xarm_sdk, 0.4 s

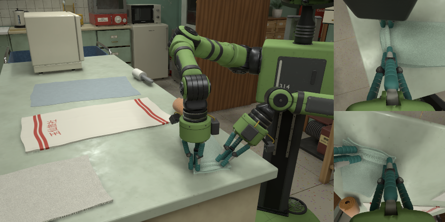R 553 -261 17, -1 3 -100, 100 -5 -1, 9. L 507 -193 22, 30 -55 -78, -58 -76 31, 8. Camera 1226 -96 466, -87 -32 -38, -35 94 0
right.set_servo_cartesian([553.3, -260.7, 16.9, -179.3, -1.9, 87.3])
right.set_gripper_position(73)
left.set_servo_cartesian([507.5, -192.5, 21.9, 158.5, -32.6, -25.3])
left.set_gripper_position(71)

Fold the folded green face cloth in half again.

right.set_servo_cartesian([549.6, -262.7, 24.8, -179.9, -2.1, 87.4])
right.set_gripper_position(37)
left.set_servo_cartesian([504.4, -193.7, 30.8, 159.7, -33.0, -25.9])
left.set_gripper_position(42)
